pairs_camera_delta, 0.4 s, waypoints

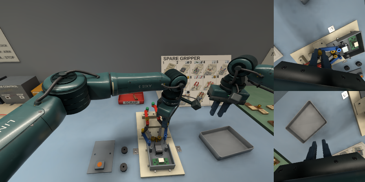R 336 93 470, 0 84 55, -96 -15 22, 19. L 123 140 474, 1 84 54, -61 43 -66, 12. Base. Camera 445, 0 -84 -54

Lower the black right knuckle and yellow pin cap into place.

R: position x=-1 y=+0 z=+0 rotation rx=+0.0 ry=+0.1 rz=-0.1 | L: position x=+0 y=+2 z=+2 rotation rx=+0.3 ry=-0.2 rz=-0.1 grip=-12 | base forward=+0 left=+0 turn_left=+0.0
